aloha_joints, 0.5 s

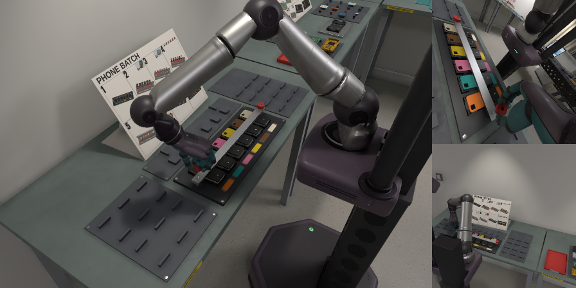R joints -22 51 34 75 -15 97 -159, 385 295 77, -1 0 -100, -81 -59 0, 20, tips 15 28 124, 24 63 125, 6 62 125, -10 43 56, -22 42 50. Torso joints 680. Camera 5 819 737, 39 -64 -67, -85 -52 0
[-0.390, 0.894, 0.593, 1.315, -0.263, 1.685, -2.778, 0.21, 0.015, 0.028, 0.124, 0.024, 0.063, 0.125, 0.006, 0.062, 0.125, -0.010, 0.043, 0.056, -0.022, 0.042, 0.050, 0.680]

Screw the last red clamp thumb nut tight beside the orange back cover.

[-0.407, 0.914, 0.594, 1.317, -0.298, 1.676, -2.809, 0.05, 0.016, 0.043, 0.120, 0.023, 0.054, 0.122, 0.006, 0.056, 0.123, -0.010, 0.042, 0.056, -0.021, 0.042, 0.051, 0.680]
